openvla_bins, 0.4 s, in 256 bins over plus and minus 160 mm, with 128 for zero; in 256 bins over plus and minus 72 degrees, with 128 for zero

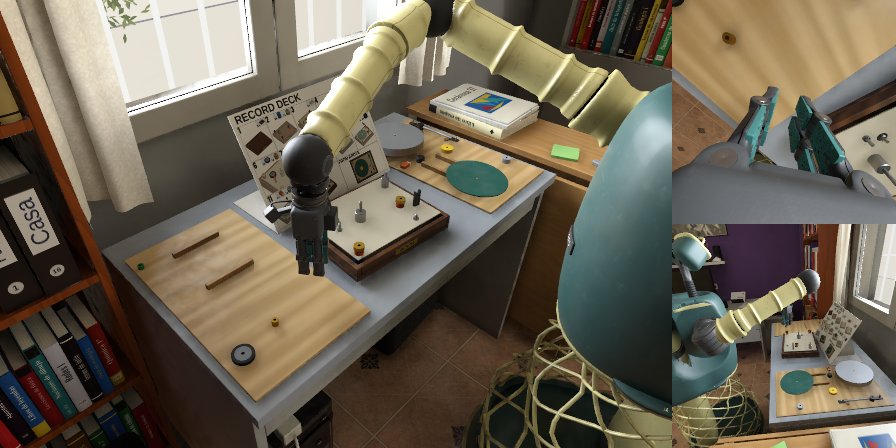R -45 74 952, 2 79 61, 18 -61 77, 26. Base. Camera 734, -1 -79 -61

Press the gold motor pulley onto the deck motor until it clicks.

82 174 96 128 121 122 59 128 128 128
